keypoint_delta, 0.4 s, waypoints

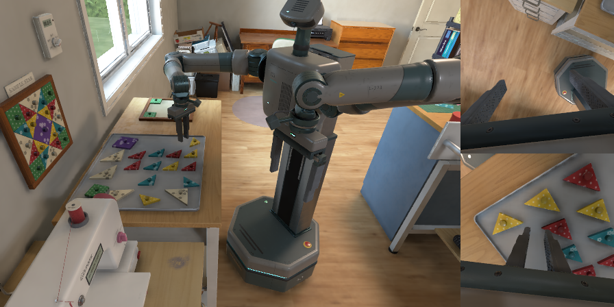R -188 676 1119, 0 100 1, -58 1 -81, 28. L 185 476 582, 0 100 0, -51 0 86, 128. Base. Camera 1594, 3 56 83, 100 -5 0

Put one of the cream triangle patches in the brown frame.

R516499328495501502503501497 L500500500500500499500501499 B500500500
